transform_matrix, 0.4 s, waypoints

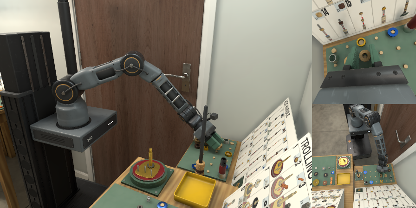R 716 147 48, 81 -19 -56, -23 -97 0, 30. Base. Camera 761 -742 567, -33 87 -37, 93 36 1
matrix: 0.541 -0.232 0.808 0.716 -0.129 -0.973 -0.192 0.147 0.831 -0.001 -0.557 0.048; gripper: 0.030
base: 0.000 0.000 0.000

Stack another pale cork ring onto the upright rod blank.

matrix: 0.523 -0.361 0.772 0.695 -0.203 -0.932 -0.299 0.078 0.828 0.000 -0.561 0.172; gripper: 0.001
